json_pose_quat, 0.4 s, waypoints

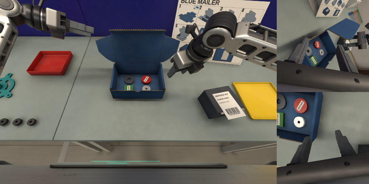R 429 -153 150, 25 15 -96, 38 -92 -5, 53. L 537 186 253, 26 -86 -45, -65 -50 58, 60. Base. Head 0 57. Camera 109 0 504, 54 0 -84, 0 -100 0
{"right": {"position": [0.429, -0.153, 0.150], "rotation": [0.053, -0.971, -0.189, -0.139], "gripper": 0.053}, "left": {"position": [0.537, 0.186, 0.253], "rotation": [0.438, 0.816, -0.243, 0.288], "gripper": 0.060}, "base": [0.000, 0.000, 0.000], "head": [0.001, 1.001]}

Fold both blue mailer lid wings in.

{"right": {"position": [0.484, -0.198, 0.206], "rotation": [0.113, -0.890, -0.411, -0.161]}, "left": {"position": [0.554, 0.192, 0.248], "rotation": [0.335, 0.789, -0.456, 0.238]}}
